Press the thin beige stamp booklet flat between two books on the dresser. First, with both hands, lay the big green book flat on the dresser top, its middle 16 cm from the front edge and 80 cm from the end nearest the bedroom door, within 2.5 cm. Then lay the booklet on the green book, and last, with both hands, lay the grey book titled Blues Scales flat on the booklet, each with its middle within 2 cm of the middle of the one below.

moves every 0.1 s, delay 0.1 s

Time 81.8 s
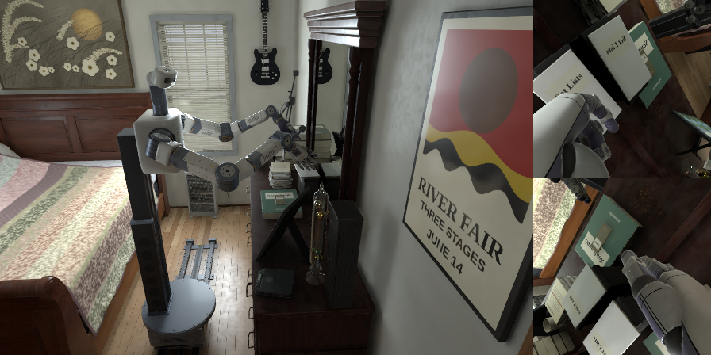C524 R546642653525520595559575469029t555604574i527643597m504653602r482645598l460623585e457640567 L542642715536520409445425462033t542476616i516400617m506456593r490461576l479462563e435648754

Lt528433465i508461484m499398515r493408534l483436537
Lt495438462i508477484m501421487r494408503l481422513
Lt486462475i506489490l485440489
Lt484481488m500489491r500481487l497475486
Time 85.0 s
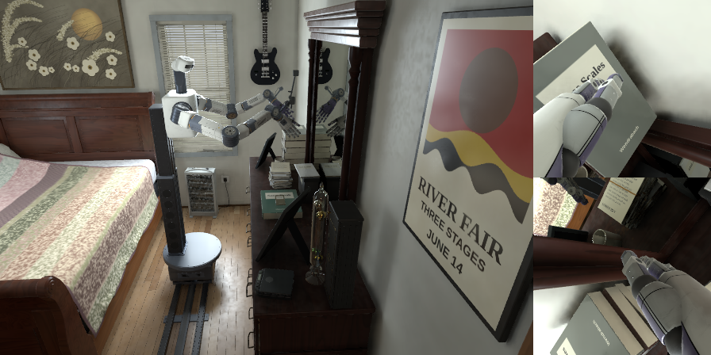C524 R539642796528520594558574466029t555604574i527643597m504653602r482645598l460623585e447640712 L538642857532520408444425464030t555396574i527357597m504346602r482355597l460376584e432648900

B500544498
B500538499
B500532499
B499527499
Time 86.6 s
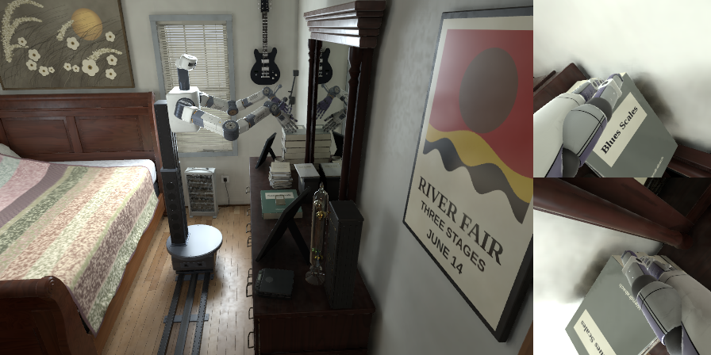C524 R538642819529520594557575466029t555604574i527643597m504653602r482645598l460623585e446640736 L537642880532520407444425464030t555396574i527357597m504346602r482355597l460376584e431648924

R503503503 L502503500
R507508507501499500500 L505507501499499500500
R512515511 L510515500
R517522513501499500500 L515522498499499500500
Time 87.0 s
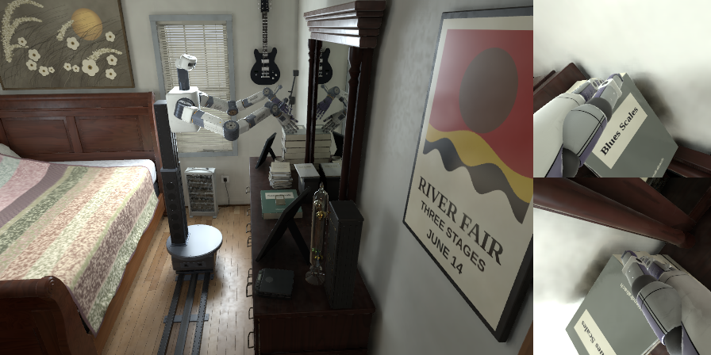C524 R540645821528519594558575467029t555604574i527643597m504653602r482645598l460623585e447641739 L539645880533519407444425465030t555396574i527357597m504346602r482355597l460376584e432649923

R519527515501499500500 L518526493499499500500
R518528516 L518527489
R513522518 L514522485500499500500
R508515519 L509515482
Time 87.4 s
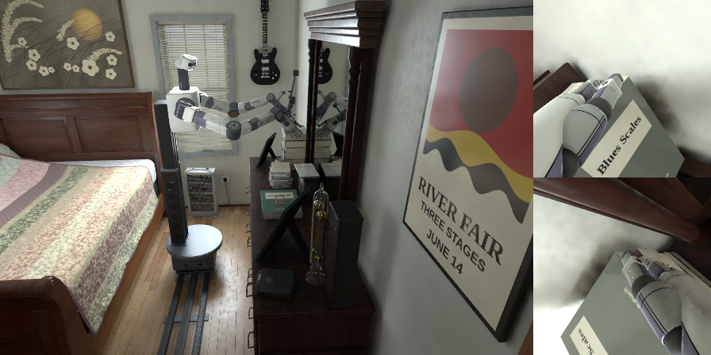C524 R548655828527518595558575469029t555604574i527643597m504653602r482645598l460623585e449643749 L546655876533519408444425465030t555396574i527357597m504346602r482355597l460376584e435650916

R503508520 L505507480
R501503521 L502503480
R499500521m500501500 L501501481m500500499
R498500523m500500501 L501501480m500501501r500503503l500501502
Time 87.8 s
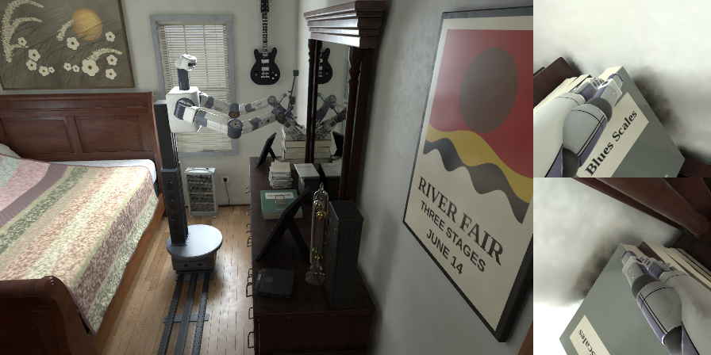C524 R549658834528521594558574466032t555604574i527644596m504656598r483649593l460626581e450642755 L547657870535521409445426462032t555396574i527356596m505343598r482351592l460374581e436651913

R499500522m500498503r500495506 L502501481m499503504r500504505l499502502
R499500521m500494507l500495506 L502501482m499504505r499504506l499503504
R498500519i499497503m500493508r499493509l500493508 L501501483r500508510l499505506
R498500518i499496504 L501501485m499506507r500508510l499505506
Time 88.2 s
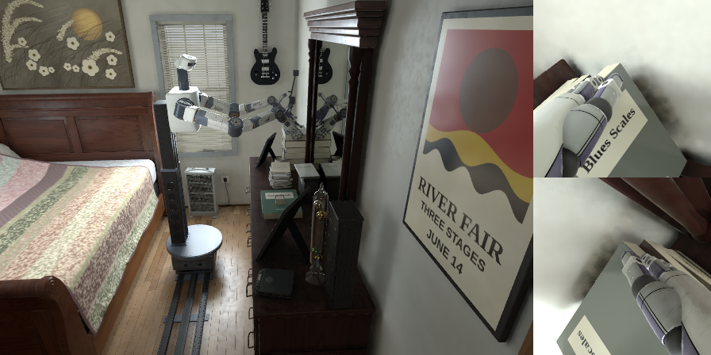C524 R549658835530525592557573462033t555604574i527646594m504658596r483650590l460628578e451641757 L547658868536524410445427459033t555396574i529356595m505341594r482349589l460371577e437651912

Rm500494508r499492510l499494507 Li498503504m499510512l499506508
Rr499491511l499493508 Li497502503m499511513r500510513l499509510
Rm500493509r499490511l499492509 Lm499511514r500512514l500510512
R497498519m500491510r499489512l500492510 L501499485i496501501m499512514r500512515l500511512
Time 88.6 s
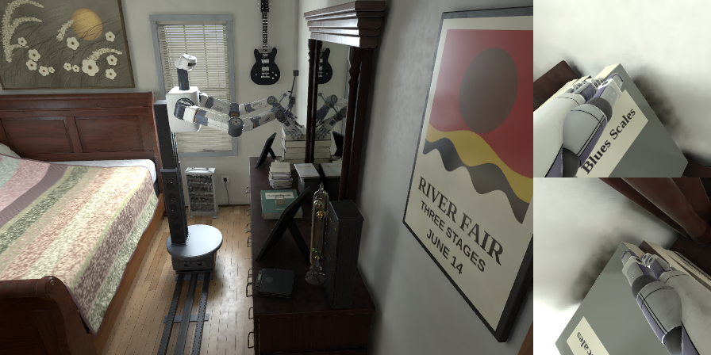C524 R549658835530526592557573461033t555604574i527645594m504658597r482650591l460627579e451640757 L547658868536525410445428458031t555396574i528358599m504342596r482350591l460373580e437651912

R496496520i499497504m500491511l500491511 L500497483m500512513r500513514l500511512
R496491521i499497504m500490512r500487514l500491511 L500493482i496500500m500512513r501513514
R496486521i499496504m500489512 L500488481i496499499m500512513r501514515l501511512
R495480521i499496505m501490512r500486515l500490512 L499481481i496498498
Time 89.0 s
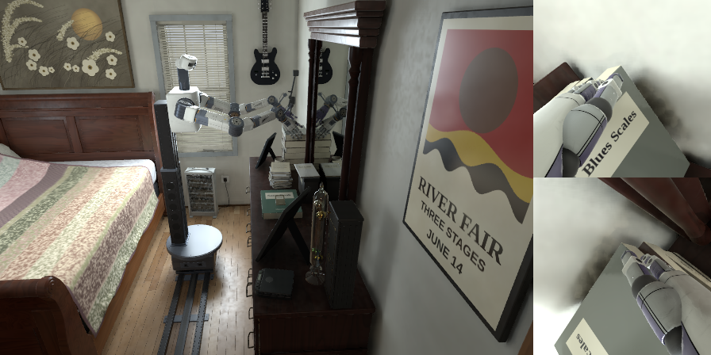C524 R550658835530527591556573460032t555604574i527644596m503657598r481649592l459627579e451640757 L548657869536526411446427457030t555396574i527359599m503344598r481352593l458375581e437650912

R493472521i499496505m501489512r501485516l501489512 L498474480m502512513r502514515l502511512
R490467520i499496504m502489512l501488513 L495468480m502513514r503515515
R488465520i500499502m502488513r502484517l501488514 L493467479i499499498m503514515r504516516l502512512
R484468520i500501500l501488513 L490469478m503515515l502511511
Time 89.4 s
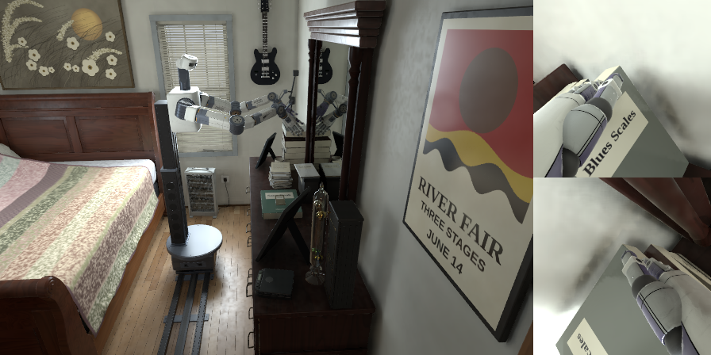C524 R549648835530527592556573461029t555604574i527640601m503656599r481648593l459626581e452636756 L547648869536526411447427457030t555396574i526358599m503344599r481352594l459375582e438646913

R480471520m503487513r502486515l501487514 L485472478i499498497m503516516r504516516l502511512
R473474519i500504495r502485516l502484516 L477475478r503517516
R465476517i499502497m503486513r502484516l502484516 L469479476i499498498m502516515r503517516
R458478512m502485514r502483517l502483516 L463480471i499500500m501516515r502518517l501512512
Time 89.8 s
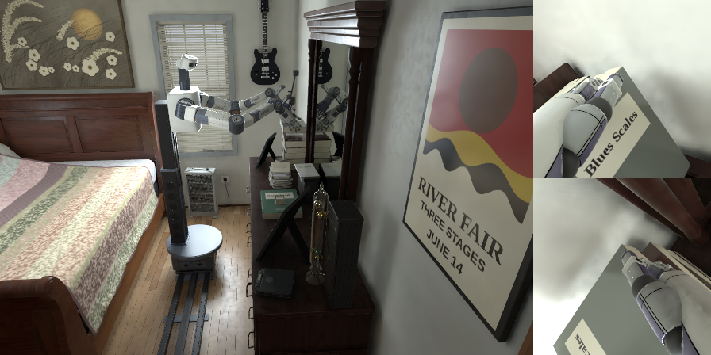C524 R542642834530527591556573460029t555604574i527641600m504654600r481647595l459625583e451635749 L540642869537527411447427456031t555396574i525356596m505345600r483353595l460376583e435647918

R455481506i499502497r502483516 L460483465i501500500m501516515
R456484497i499503495m502486513r502483516l502484515 L460486457i502501501m500516515l500512512
R459487489i499504494m502485513r503483516l502484514 L463489450r502518517l500513512
R463488482i498504494 L466490444
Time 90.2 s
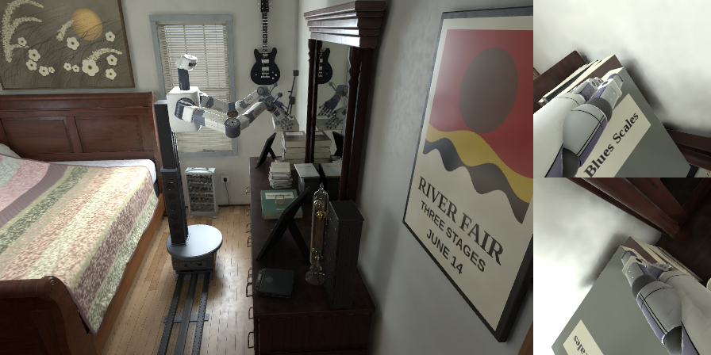C524 R527639825531527591556572460027t555604574i527640601m505652602r482645597l459623585e446637734 L526638861537527411447428456030t555396574i526356596m505347602r483354596l460376584e431652922

R465489477i498504493m501486513r503483515l503484514 L468490440r502518517
R466489475i499503494m501486513 L469491438
R467490475i500502494l502486512 L469491439m499514513r501518516l500512511
R470491480i501500500m500488511r501485513 L472492444r501517515
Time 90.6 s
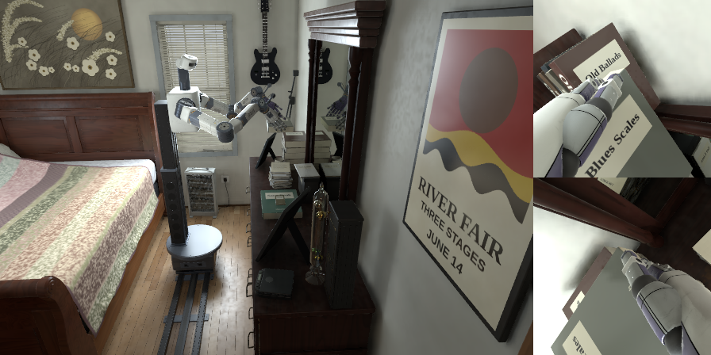C524 R515637806531527591556573460028t555604574i525643597m506650605r483643599l461621587e435638717 L513636842537527411447428456029t555396574i527357596m505348603r482355598l460378586e431656917

R474492486i501500499m499489510r501486512 L476492452
R480492494m499490510l501488510 L481493461
R486493501m499490509r501487512 L486494470m500513512
R490493508m499491509r501487511l501489510 L491495477m500512511
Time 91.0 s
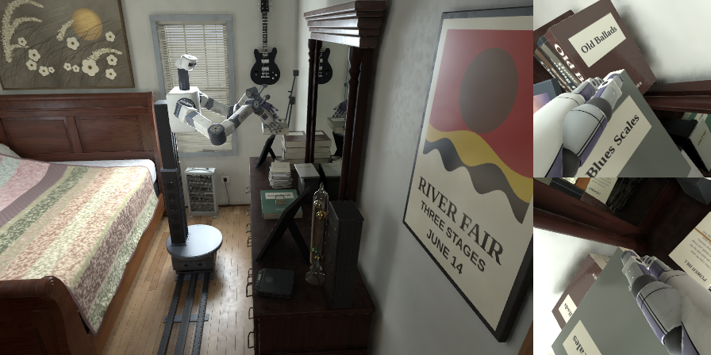C524 R509636797530526592556573461028t555604574i526643597m505651605r482643599l460621587e427637708 L508636834537526411447427457029t555396574i527357596m504348604r482356599l460379587e433657913

Rm499492508r501488511l501489509 Ll500510509
Rl501490509 L495495484m500511511r502516513
Rm499492508r502488511 Lm500511510l501509508
Rl502490509 Lm501510510r503515513
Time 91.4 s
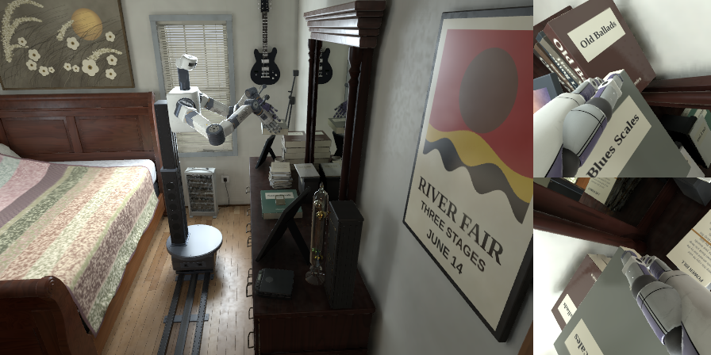C524 R509636796530526592557573461029t555604574i526643596m504652603r482644598l460622586e426637707 L508636833536526410447427457029t555396574i527357596m504348604r482356599l460379587e433657913

Rm500492508 Lr503515513l501508507
Rm500492507l502490509 Lm501510509 B500499500
B500498500
Rm500492507 B500496500
Rl501490509 Lm500509509 B500495500
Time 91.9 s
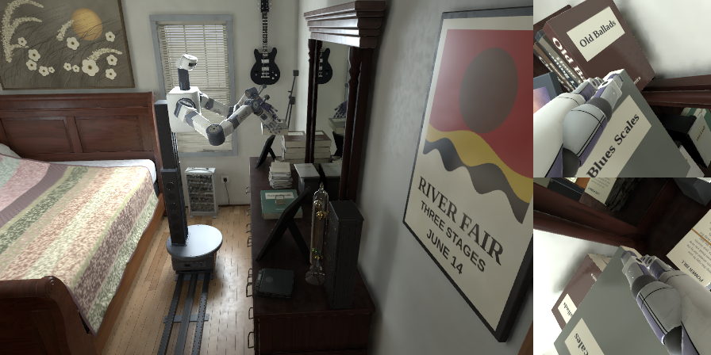C524 R509636796529526592556573462029t555604574i526643596m505653602r482645597l460622586e426637706 L508636833536526410447427458029t555396574i527357596m505348604r483356598l460379586e433657912

Rm499492508l501491509 Lm500509508r502515513l500508507 B500493500
Rm499491509r502487512 Lm500508508r502514513 B500492500
Ll500508507 B500491501
Rm499492509 Lm500508508l500508508 B500491501
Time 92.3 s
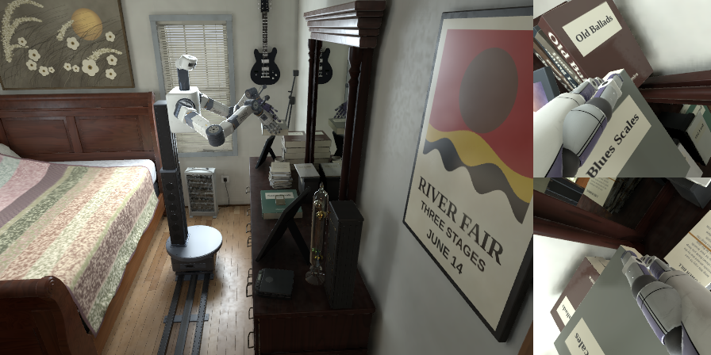C524 R509636792529525592556573462029t555604574i526643596m504653602r482645597l460623585e427637703 L508636829536525410446427458029t555396574i527357596m504347603r482355597l460378586e433657908

B500490500
Rl502490509 B500490500
Ll500507508 B500490500
Rm500492508 B500490500
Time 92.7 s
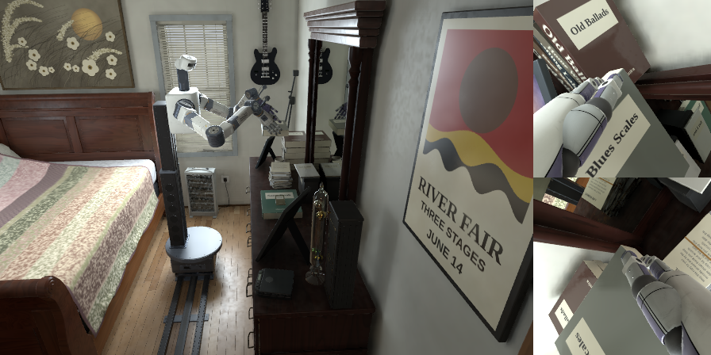C524 R509636788529525592557573462030t555604574i526643596m504653602r482645597l460623585e427637699 L508636825536525410447427458030t555396574i527357596m504347602r482355597l460377585e433658904

Rr503487513 Lm501508509 B500491501
Ll500507507 B500492501
Ll501508508 B500493500
Rr502486513 Lm501507508l501507507 B500494500
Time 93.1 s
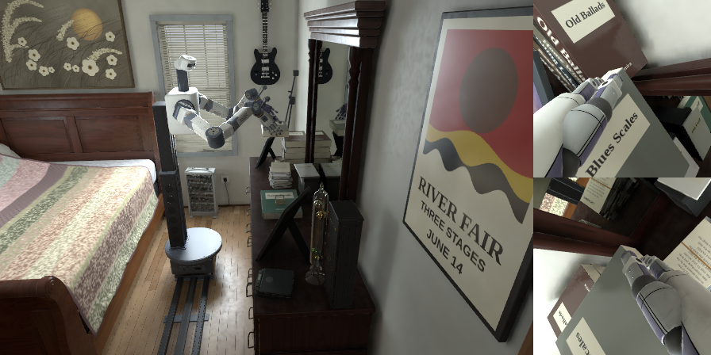C524 R509636785529525592557573462030t555604574i526643596m505653602r483646597l460623585e427637695 L508636821536525410447427458030t555396574i527357596m504346602r482354597l460377585e433658900

Rl501490510 Lm501508508 B500495500
Rr502486514 Lm501509509l500507507 B500496500
Lm501509508
Rr502486514 Lm500508507r502517515l500508507
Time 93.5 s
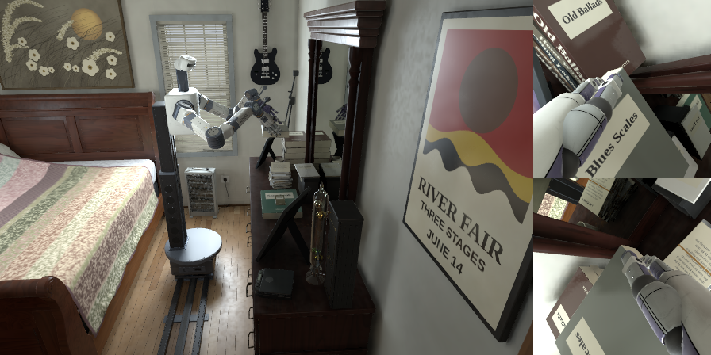C524 R509636783529525592557573462030t555604574i526643596m504653602r482646597l460623585e427637693 L508636819536525410447427458030t555396574i527357596m505346602r483354596l460377585e433658899

Lm500509508
Rr502485514l501490509 Lm500509509l500508508 B500499500
Ll500509508 B500497500
Lr502517516 B500496500
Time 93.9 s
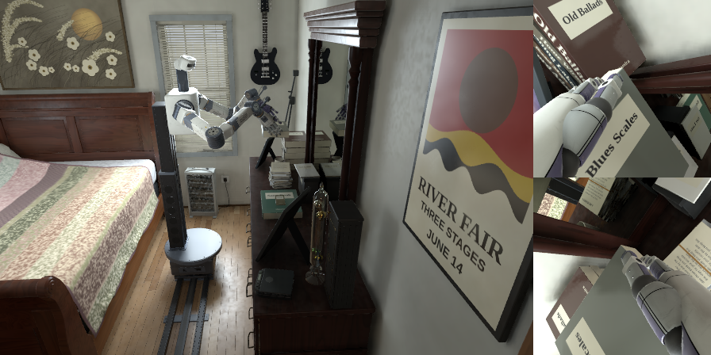C524 R509636783529525592557573462029t555604574i526643596m504653602r482645597l460622586e427637693 L508636819536525410447427458030t555396574i527357596m504347602r482355597l460377585e433658898

Rr502486513l501491509 B500496500
Rr502486512 Lm501510510l500509509 B500496500
Rl501491509 B500495500
R495494516 B500495501
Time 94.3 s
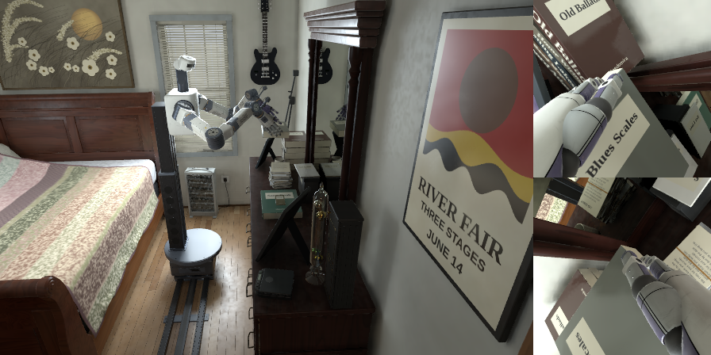C524 R510636781529525592557573462030t555604574i526643596m504653602r482645597l460623585e427637691 L508636817536525410447427458029t555396574i527357596m504347602r482355597l460378585e433658896

Rr503486513 Lr503517515 B500494501
Rr503485513 B500493500
Lr503517515l500508508 B500493500
Rr503485514 B500492500
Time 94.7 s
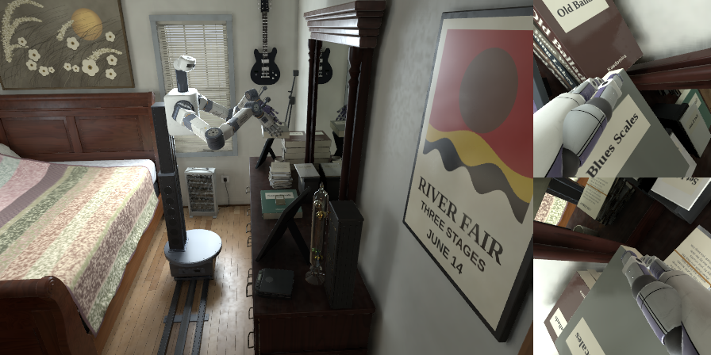C524 R510636778529525592557573462030t555604574i526643596m504653602r483645597l460623585e428637688 L508636815536525410447427458029t555396574i527357596m505348603r483355598l460378586e433658894

Rr502484514 B500492500
Ll500507507 B500491500
Rr502485514 Lm500509509 B500491500
Rm500493507 B500491501
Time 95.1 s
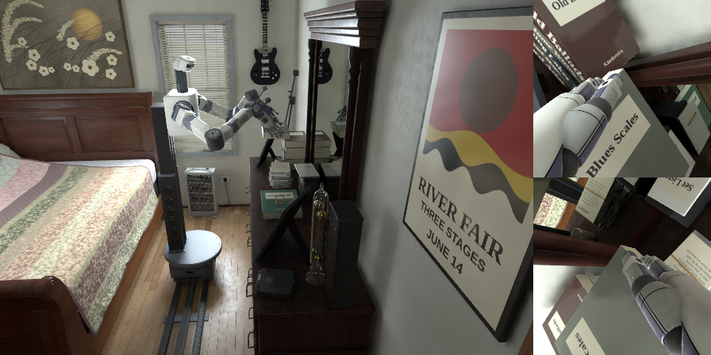C524 R510636774529525592557573462030t555604574i526643596m504653602r483645597l460623585e428637684 L509636811537525410447427458029t555396574i527357596m505348603r483355598l460378586e433658890

Lr502517514 B500490501
Rr502484515 Lm500509509 B500489500
Rl502491509 Lm500508509 B500490500
Lr502517515 B500490500
